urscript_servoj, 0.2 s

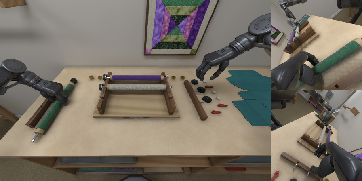R joints 102 53 -72 65 119 -99 -69, 536 -332 167, 0 0 -100, 1 100 0, 36, tips 15 21 124, 24 72 125, 6 73 125, -10 40 66, -21 39 59. L joints 90 62 -81 63 123 -89 -90, 509 417 20, -1 0 -100, 0 100 0, 28, tips 15 -25 124, 24 -68 125, 7 -69 125, -10 -42 56, -22 -42 51. Torso joints 195. Base. Head 0 36. Camera 154 1 461, 71 0 -71, 0 -100 0
servoj([1.7733, 0.9265, -1.2588, 1.1407, 2.0835, -1.7194, -1.2075]) # right
rq_move(160) # right
set_thumb([0.015, 0.021, 0.124]) # right
set_index([0.024, 0.072, 0.125]) # right
set_middle([0.006, 0.073, 0.125]) # right
set_ring([-0.010, 0.040, 0.066]) # right
set_little([-0.021, 0.039, 0.059]) # right
servoj([1.5627, 1.0820, -1.4186, 1.0914, 2.1475, -1.5603, -1.5782]) # left
rq_move(181) # left
set_thumb([0.015, -0.025, 0.124]) # left
set_index([0.024, -0.068, 0.125]) # left
set_middle([0.007, -0.069, 0.125]) # left
set_ring([-0.010, -0.042, 0.056]) # left
set_little([-0.022, -0.042, 0.051]) # left
set_torso([0.195])
set_base([0.000, 0.000, 0.0000])
set_head([-0.0012, 0.6343])

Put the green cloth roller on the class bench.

servoj([1.7726, 0.9261, -1.2591, 1.1397, 2.0833, -1.7192, -1.2082]) # right
set_ring([-0.010, 0.040, 0.065]) # right
set_little([-0.021, 0.039, 0.060]) # right
servoj([1.5648, 1.0823, -1.4183, 1.0922, 2.1465, -1.5621, -1.5753]) # left
rq_move(177) # left
set_index([0.024, -0.070, 0.125]) # left
set_middle([0.007, -0.070, 0.125]) # left
set_ring([-0.011, -0.042, 0.057]) # left
set_little([-0.021, -0.042, 0.051]) # left
set_base([0.000, 0.000, 0.0003])
